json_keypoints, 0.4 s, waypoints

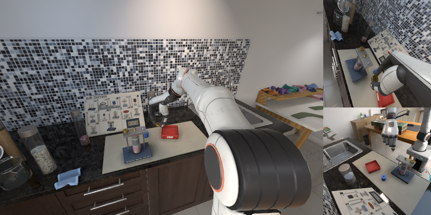R 622 15 212, -1 1 -100, 76 65 0, 11, tips 22 44 176, 23 89 178, 9 64 89, -14 60 80, -31 60 72. Camera 30 135 618, 86 -20 -46, -23 -97 0
{"arm": {"points": [622.6, 13.5, 331.9, 610.2, 4.8, 211.9, 633.6, 24.9, 211.9], "thumb": [21.7, 44.4, 176.5], "index": [22.5, 88.8, 177.9], "middle": [9.2, 64.4, 89.1], "ring": [-14.0, 60.1, 79.5], "little": [-31.0, 59.5, 72.3]}}

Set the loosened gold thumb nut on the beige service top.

{"arm": {"points": [615.8, 10.9, 231.7, 606.1, 8.4, 111.7, 625.6, 12.8, 111.7], "thumb": [23.7, 61.0, 172.0], "index": [24.3, 73.0, 172.9], "middle": [9.2, 63.9, 89.4], "ring": [-14.4, 59.7, 79.7], "little": [-30.4, 59.5, 72.3]}}
